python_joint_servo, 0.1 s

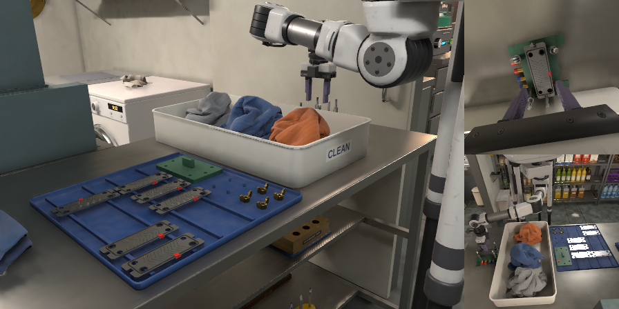R joints 25 101 99 80 78 83 6, 497 -539 123, 1 0 -100, -94 33 0, 56. Torso joints 660. Base. Camera 205 821 403, 39 -86 -33, -91 -40 -3
arm.servo_j([0.440, 1.757, 1.727, 1.395, 1.363, 1.456, 0.097])
arm.gripper.move(0.056)
torso.move(0.660)
base.move(0.000, 0.000, 0.000)

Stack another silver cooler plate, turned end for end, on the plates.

arm.servo_j([0.311, 1.831, 1.679, 1.508, 1.307, 1.487, -0.037])
